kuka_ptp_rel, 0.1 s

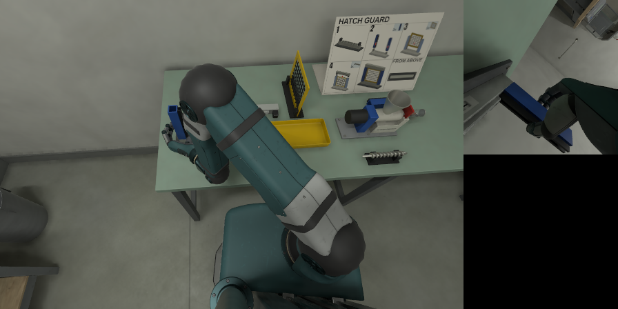R joints -50 57 127 -91 -88, 435 400 120, 97 23 -6, -23 97 -1, 35, tips 15 19 124, 21 69 125, 4 69 125. Torso joints 719. Base. Camera 2 178 800, 44 3 -90, 8 -100 0

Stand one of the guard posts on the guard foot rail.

PTP_REL {A1 -0.01, A2 -0.19, A3 0.12, A4 0.06, A5 0.00}
GRIP(38.7)
SET_thumb({thumb_x 0.4, thumb_y -2.6, thumb_z 0.0})
SET_index({index_x 0.0, index_y 2.7, index_z -0.1})
SET_middle({middle_x -0.1, middle_y 2.7, middle_z 0.0})
